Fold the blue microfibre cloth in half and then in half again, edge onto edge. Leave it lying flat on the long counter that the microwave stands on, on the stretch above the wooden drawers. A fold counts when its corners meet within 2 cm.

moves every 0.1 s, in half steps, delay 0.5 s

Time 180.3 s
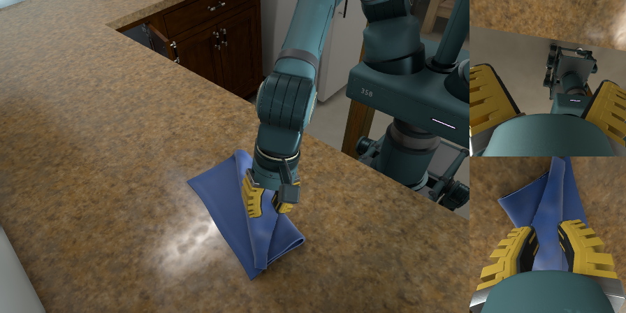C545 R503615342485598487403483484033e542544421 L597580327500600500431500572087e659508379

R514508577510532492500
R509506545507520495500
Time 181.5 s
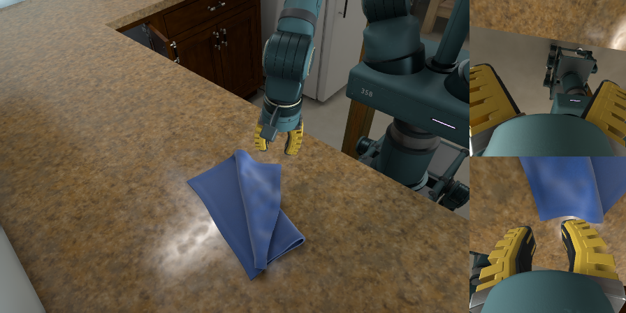C545 R509620371491600502402491520033e545527436 L597579327500600500431500572087e659508379

R496514501498500498500
R491508502499500496476
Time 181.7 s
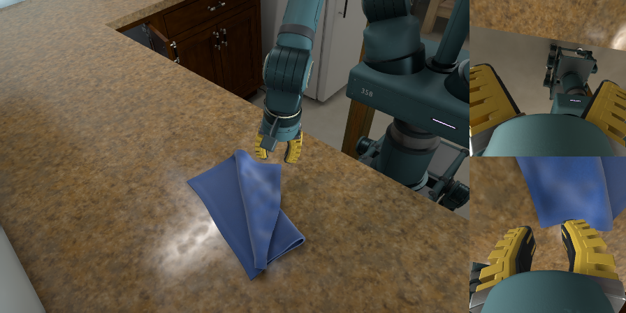C545 R509628371492600502403492521040e543530433 L597580327500600500431500572087e659508379

R487508503
R483506505499500496468
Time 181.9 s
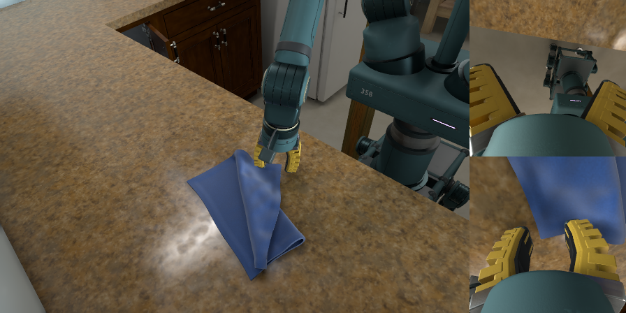C545 R509632371492600502403492522040e542533431 L597580327500600500431500572087e659508379

R483506505499500494500
R487504503499500494500
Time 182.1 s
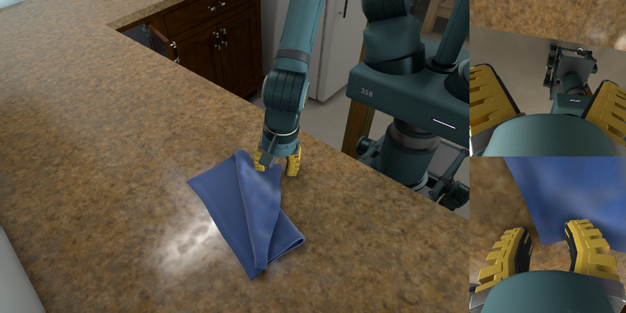C545 R509633371494600501403493522040e541533431 L597579327500600500431500572087e659508379

R487504503499500496495
R487504503499500496495
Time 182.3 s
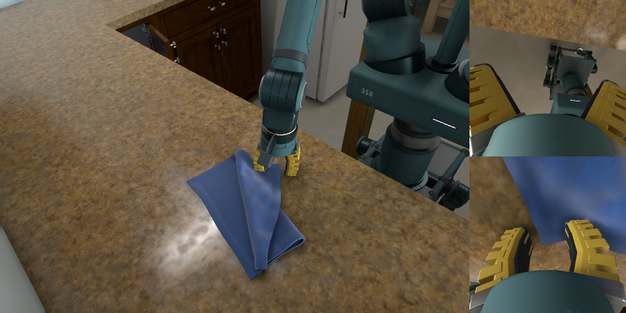C545 R508633372495600501403495522024e540534432 L597579327500600500431500572087e659508379

hold
hold
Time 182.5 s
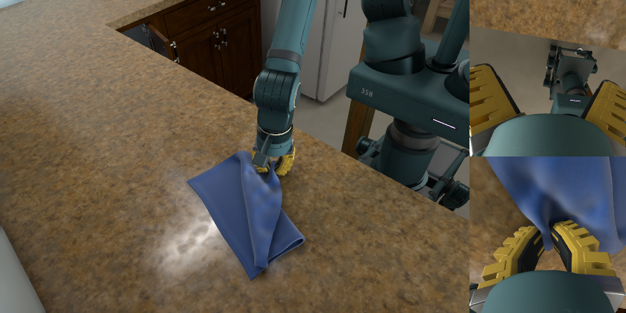C545 R506633372497600500402497522009e538535433 L597580327500600500431500572087e659508379

R500504500500500498500
hold
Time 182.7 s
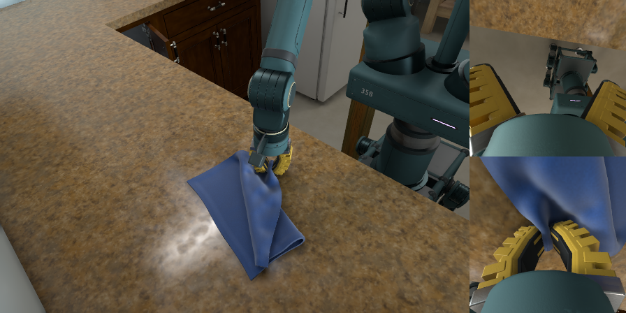C545 R505633372499600500402499522005e537535433 L597579327500600500431500572087e659508379

R500504500500500498490
R498502500500498500500
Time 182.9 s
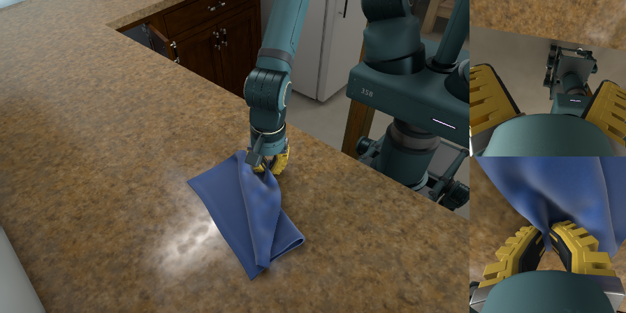C545 R504633372499600500402500522005e536536434 L597579327500600500431500572087e659508379

R490484498500486500500
R482462496500472500500
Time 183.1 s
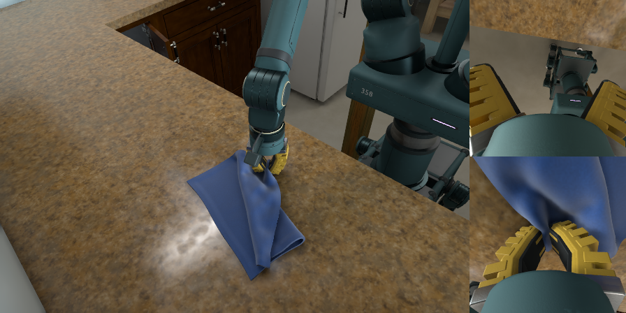C545 R504633372500600500402500522005e536536434 L597579327500600500431500572087e659508379

R471442494500466500500
R463436492500466500500
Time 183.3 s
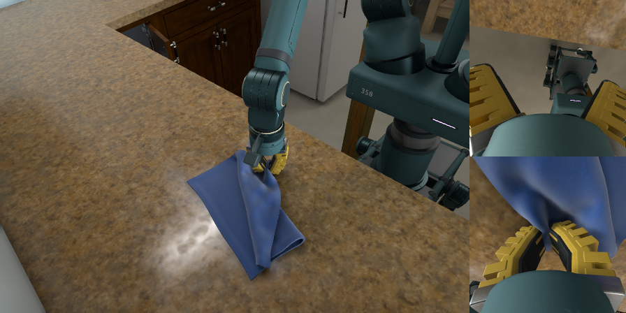C545 R504633372500600500402500522003e536536434 L597579327500600500431500572087e659508379

R453436488500464500500
R445442488500466500500
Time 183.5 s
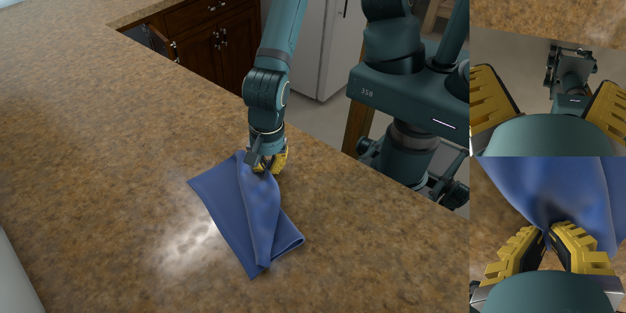C545 R503631372500600500401500515002e536536434 L597580326500600500431500572087e659508379

R437450487500466500500
R433462486500464500500
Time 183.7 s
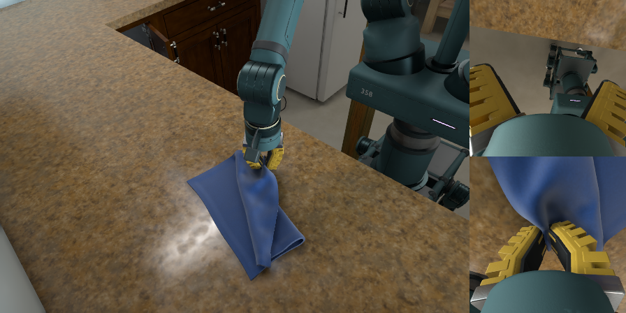C545 R501626372500600500400500506002e535535436 L597580327500600500431500572087e659508379

R432484484502464500500
R430506483500466500500
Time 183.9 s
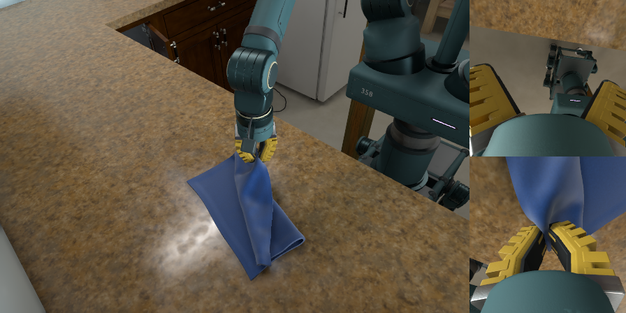C545 R496619371500600500400500493002e534535438 L597579327500600500431500572087e659508379

R442532486500466500500
R461544492500468500500
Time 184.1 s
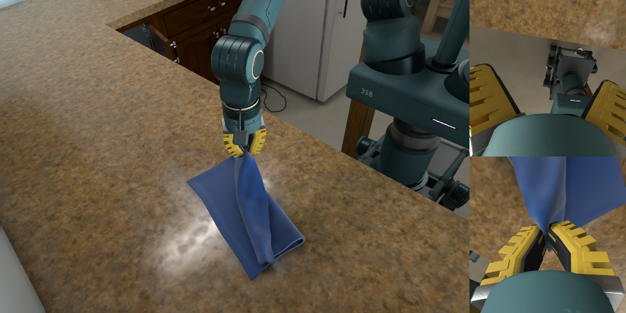C545 R489613369500600499402500481002e532538438 L597579327500600500431500572087e659508379

R482532496500478500500
R497512497
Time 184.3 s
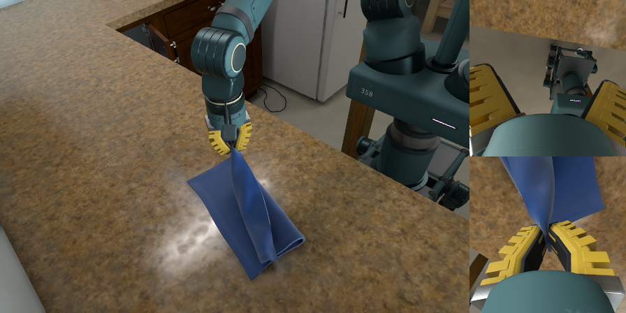C545 R482611368500600500405500468002e529543435 L597579327500600500431500572087e659508379

hold
R500500500
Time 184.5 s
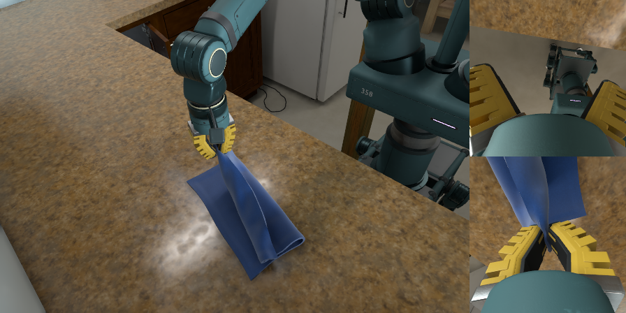C545 R476614366501600500410500456002e526550433 L597580327500600500431500572087e659508379

hold
hold
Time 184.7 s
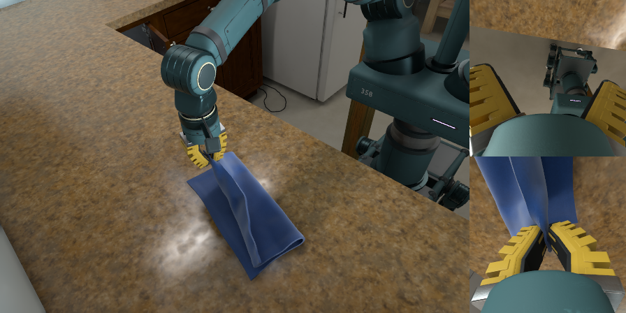C545 R473618366501600500415501448002e524555431 L597580327500600500431500572087e659508379

hold
hold
